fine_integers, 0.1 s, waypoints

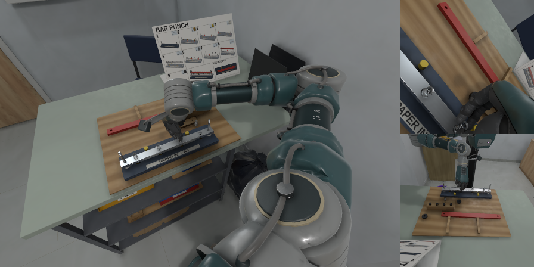R 425 -306 873, -23 -11 -97, 96 -18 -20, 3, tips 15 37 125, 24 56 125, 6 55 126, -10 42 59, -21 40 53. Base. Camera 104 -63 1348, 43 -48 -76, -75 -67 0
42520,-30578,87311,-23413,-19681,3824,349,1522,3701,12474,2432,5597,12546,604,5503,12568,-964,4172,5904,-2131,4023,5333,0,0,0

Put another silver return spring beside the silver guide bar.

42052,-30775,87079,-24049,-20179,805,0,1529,4459,12233,2324,5151,12379,659,5153,12382,-986,4061,5961,-2100,4021,5323,-20,-30,0
